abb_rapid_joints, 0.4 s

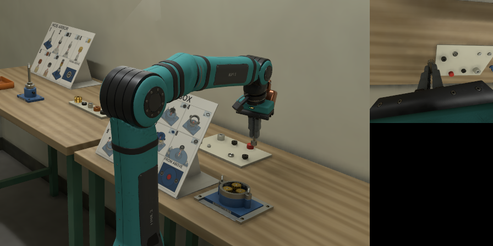R joints 48 -10 108 1 70 -5, 422 -396 132, 16 -14 -98, 69 73 1, 6. Base. Camera -1027 165 696, 92 -21 -33, -20 -98 5
MoveAbsJ [48.2,-10.3,108.3,1.4,69.9,-5.0], vmax, fine, tool0;
g_MoveTo 6.4;
Set_base [0.0,0.0,0.0];

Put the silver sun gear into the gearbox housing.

MoveAbsJ [55.7,-20.2,115.0,2.4,73.4,-12.2], vmax, fine, tool0;
g_MoveTo 0.0;
Set_base [0.1,-0.2,0.0];
